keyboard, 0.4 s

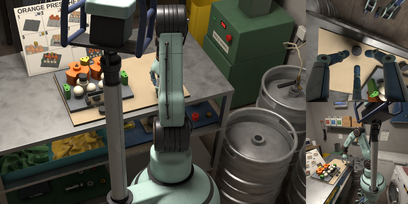R 95 1369 1540, -1 100 -1, -97 -1 -23, 45, tips 0 -30 146, 27 15 146, -26 16 146. Base. Camera 1444, 3 69 73, 100 -4 0

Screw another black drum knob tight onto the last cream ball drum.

> d1 f4
